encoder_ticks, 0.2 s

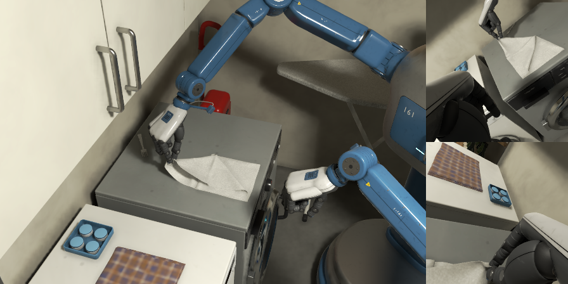R joints -53 139 22 84 130 -20 -1, 867 -432 941, -2 2 -100, 97 24 -1, 0, tips 21 56 177, 23 75 179, 9 64 89, -14 61 80, -31 59 73. L joints 68 38 -63 123 62 -78 32, 628 19 988, 1 -1 -100, -71 71 -1, 26, tips 21 -34 176, 22 -100 178, 9 -62 106, -14 -57 94, -31 -56 85. Torso joints 323. Camera 1300 740 2044, -35 -68 -64, -89 46 0
1441,3633,2293,2999,3526,1818,2041,0,21,56,177,23,75,179,9,64,89,-14,61,80,-31,59,73,2822,2481,1335,3443,2748,1156,2415,26,21,-34,176,22,-100,178,9,-62,106,-14,-57,94,-31,-56,85,323

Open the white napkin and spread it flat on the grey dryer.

1423,3659,2265,2988,3483,1855,2134,0,24,86,165,29,44,166,9,64,90,-14,61,79,-30,58,73,2822,2481,1336,3444,2749,1156,2415,26,21,-34,176,21,-100,178,9,-62,106,-14,-57,94,-30,-55,84,322
